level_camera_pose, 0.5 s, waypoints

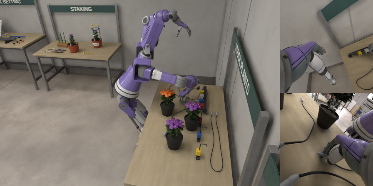R 347 1216 1687, 3 100 -5, -96 2 -27, 9, tips 15 35 124, 24 59 126, 6 60 125, -10 40 64. L 372 704 2050, 0 100 0, -100 0 4, 96, tips 15 12 123, 21 -106 124, 4 -106 125, -13 -107 122. Base. Camera 1231, -3 54 84, 100 5 0
R587804672503600495404502473009t500500500i500500500m500500500r500500500 L593676763500600500400500504096t500500500i500500500m500500500r500500500 B500500500

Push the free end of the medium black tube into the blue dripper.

R587802672503600495404502473000t502514496i498490497m499493497r500500496 L593676762
